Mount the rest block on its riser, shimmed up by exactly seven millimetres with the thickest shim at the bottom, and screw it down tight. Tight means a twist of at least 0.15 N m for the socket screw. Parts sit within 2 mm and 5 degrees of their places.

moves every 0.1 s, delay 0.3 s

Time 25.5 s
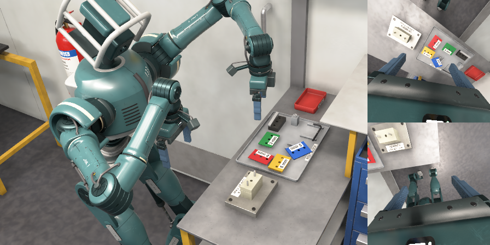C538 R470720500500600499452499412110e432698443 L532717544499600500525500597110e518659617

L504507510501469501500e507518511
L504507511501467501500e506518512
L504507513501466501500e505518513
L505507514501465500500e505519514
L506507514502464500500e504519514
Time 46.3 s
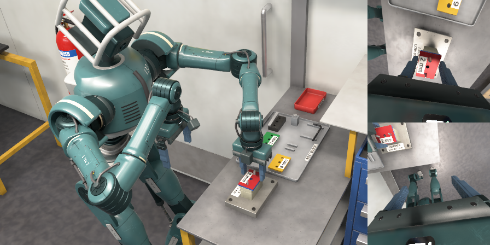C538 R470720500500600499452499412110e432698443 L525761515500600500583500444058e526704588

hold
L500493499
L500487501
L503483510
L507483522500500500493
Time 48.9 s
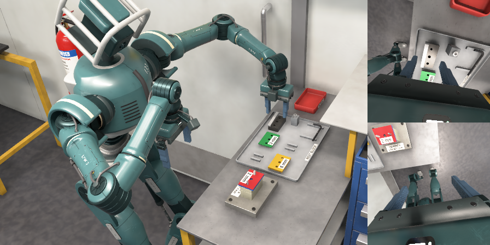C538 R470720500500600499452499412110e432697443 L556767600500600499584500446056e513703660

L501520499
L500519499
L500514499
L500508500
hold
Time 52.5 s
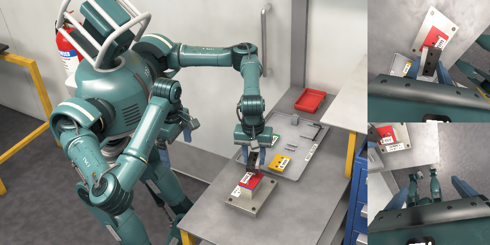C538 R470720500500600499452499412110e432698443 L524751515499600501406499535040e528701594

L499505499
hold
hold
hold
hold
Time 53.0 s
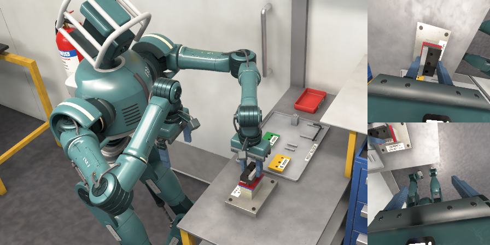C538 R470720500500600499452499412110e432698443 L521754509499600501417499556040e525702585

L499500501499501500500
L499502501
L499503500500500500500
L499504499
L500504499
L500504500
L500504500
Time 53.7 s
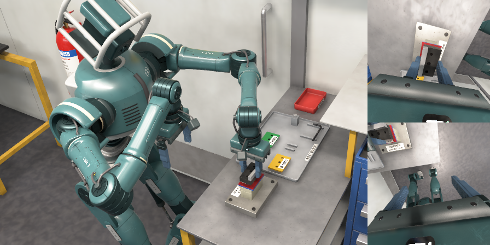C538 R470720500500600499452499412110e432698443 L521756509499600500417499556040e526703586

L500505500500500500514
L500502500500500500511
hold
hold
hold
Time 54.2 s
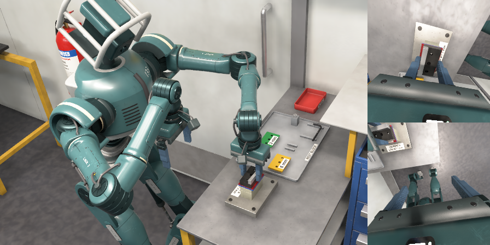C538 R470720500500600499452499412110e432698443 L521758508499600500417499556046e525704585

hold
L500493500
L500485500
L500477502500499500500
L503475509500496500476
L514483528500486500500
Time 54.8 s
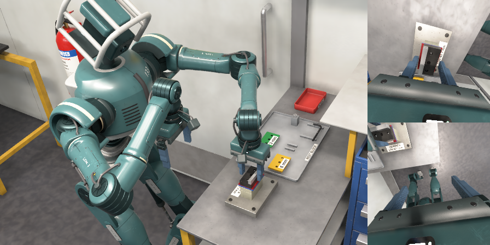C538 R470720500500600499452499412110e432698443 L520757508499600500417499556051e525704585

L524493547500477500500
L530500557500472500500
L532504559500470500500
L533507560501469501500e499501555
L533509560501469501500e496501553
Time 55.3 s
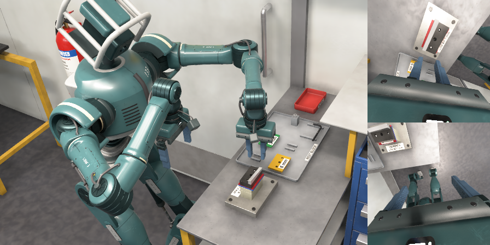C538 R470720500500600499452499412110e432698443 L529748523500600500406500534027e529699597

L531509559500470500500e491502550
L529511559500470500500
L529511558501470500500
L530513557501471500500
L531513557501471500500
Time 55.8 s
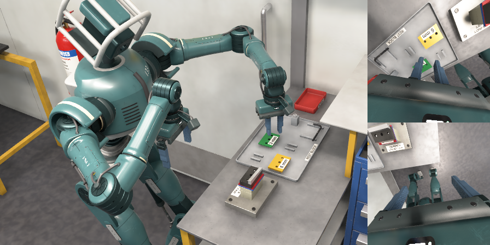C538 R470720500500600499452499412110e432698443 L548752554499600499403499477027e528701627

L530514556501471500500
L526513549500475500500
L522510540500480499500
L516506528501486499500
L510504517500491500500
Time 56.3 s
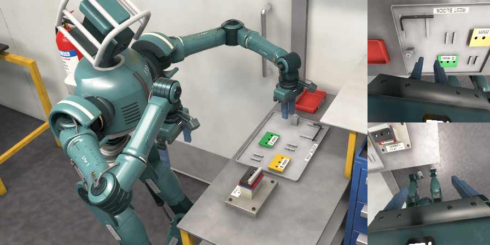C538 R470720500500600499452499412110e432698443 L566760586499600500430499429027e522703647

L505502507500496500500
hold
L500499500
hold
hold
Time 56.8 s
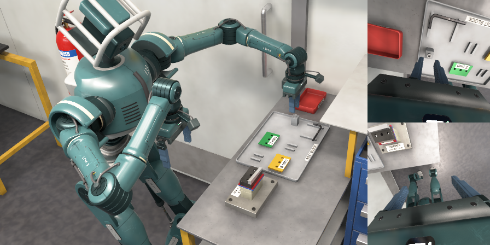C538 R470720500500600499452499412110e432698443 L573762597499600499445499417027e519704651

hold
L501504499
L501509498500499500495
L500514498
L500517498
L501515499
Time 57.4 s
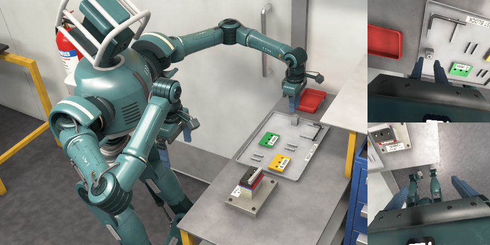C538 R470720500500600499452499412110e432698443 L573763596500600500445500417026e519704651

L501510499
L500505500
hold
hold
L500500500500500500486
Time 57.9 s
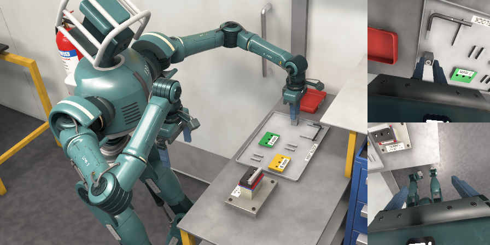C538 R470720500500600499452499412110e432698443 L574770595499600500445500416022e519707650

hold
hold
hold
hold
L500500500500500500496
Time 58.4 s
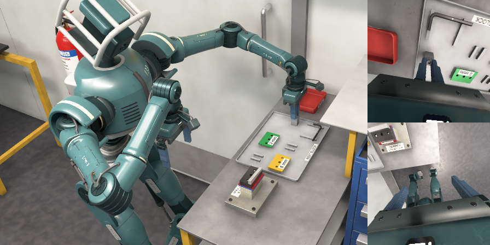C538 R470720500500600499452499412110e432698443 L573770596499600500445500416012e519707650

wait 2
L500493500
L501485499
L500475499
L497470496
L490470480e504488495
L481475462
L476479452
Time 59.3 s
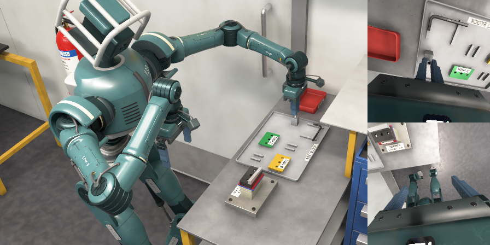C538 R470720500500600499452499412110e432698443 L574766596500600500445500416012e519705650

L474480449
L472480449
L471479447
L471483446500501500500e512491464
L471486445e511491461
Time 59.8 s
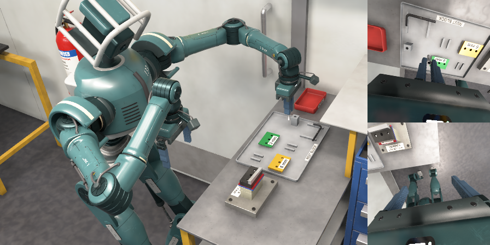C538 R470720500500600499452499412110e432698443 L563751576500600500445500416012e524701642

L470490445e509493457
L469493445
L469497446
L469498445
L469499445
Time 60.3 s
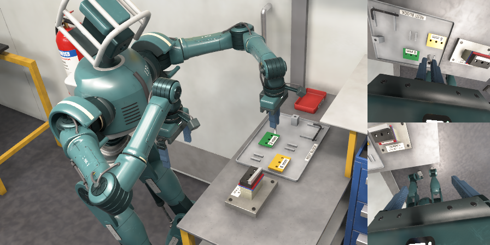C538 R470720500500600499452499412110e432698443 L546742547500600500445500417012e529696622

L471500447499501500500
L476503455
L482508465
L491512481
L497514494
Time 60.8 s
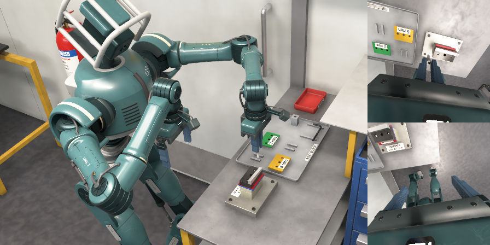C538 R470720500500600499452499412110e432698443 L528741518500600500444500417012e528695594

L500509500
hold
L501500500
hold
L500501500
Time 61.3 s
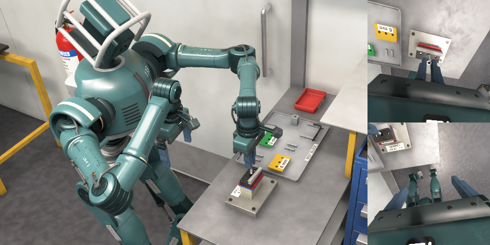C538 R470720500500600499452499412110e432698443 L523746509500600500444499417012e525698585

L499502501499500501500
L499503501498500501500
L500505501
L500506501
L500506501
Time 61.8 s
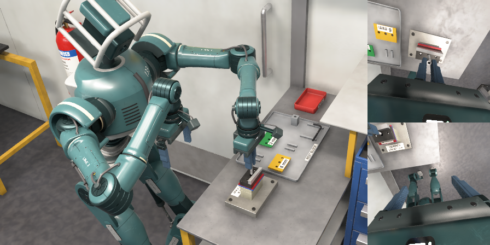C538 R470720500500600499452499412110e432698443 L523747509499600499444499417012e525698585

L500506500
L500506500
L499506500
L499506500
L500506500
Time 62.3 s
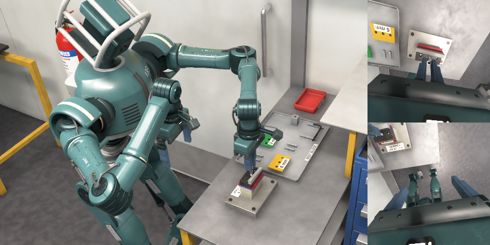C538 R470720500500600499452499412110e432698443 L523749509499600498444497417012e526700587

L501505500
L501505500
L500506500
L500506500500500500514
L500504500500500501512
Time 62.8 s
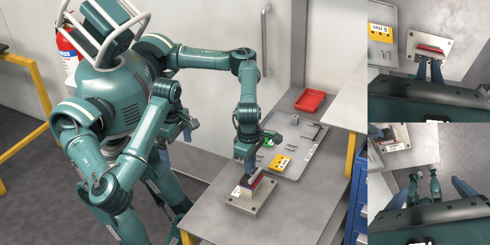C538 R470720500500600499452499412110e432698443 L523753509499600498444498417012e526701587

hold
hold
L500500500
hold
hold
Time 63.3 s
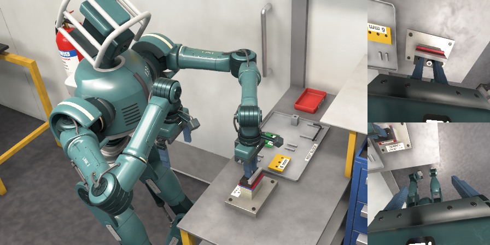C538 R470720500500600499452499412110e432698443 L523755509498600498444497417024e526703587

L500493500
L501487502500498499495
L507487514500492499500
L515491528499484499500
L525496543499475499500
L532501553499468499500
L537507557498466499500
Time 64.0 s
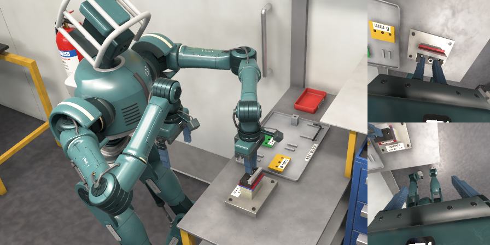C538 R470720500500600499452499412110e432698443 L524751512499600498448498414019e527701589

L540510555498467499500
L543514551498467499500
L546516548498467499500e494504537
L548518546498468499500e493504531
L549519544497468499500e493506525
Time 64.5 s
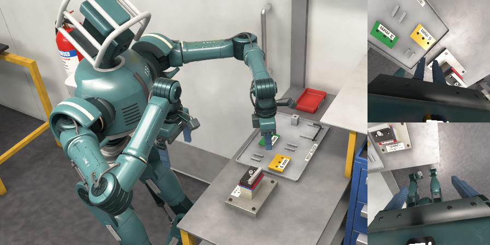C538 R470720500500600499452499412110e432698443 L543753540503600495502494400019e530702617

L550520541497469499500
L551519537497471499500
L546517531497474499500
L539514525497479499500
L528510516498486499500
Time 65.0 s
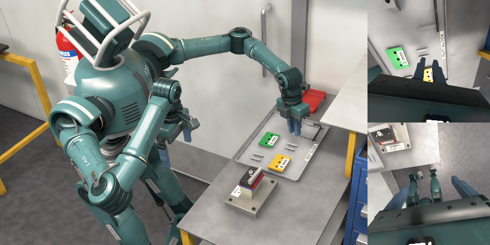C538 R470720500500600499452499412110e432698443 L567761563508599493555490417019e527705632

L517506508499491499500
L508503503
hold
hold
hold
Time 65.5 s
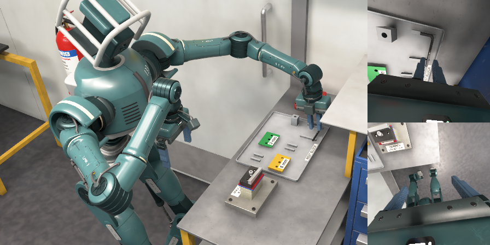C538 R470720500500600499452499412110e432698443 L588769577511599492583486446019e527708631

hold
L500503499
L500508498500500500496
L500513498
L500516498
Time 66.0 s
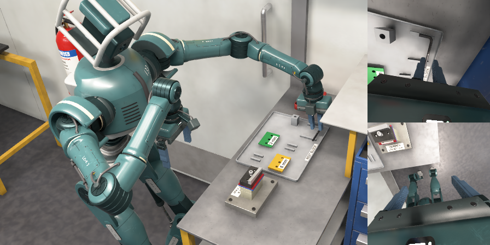C538 R470720500500600499452499412110e432698443 L589770577512599492583486447019e527709631

L500514499
L499511500
L499506500
hold
hold
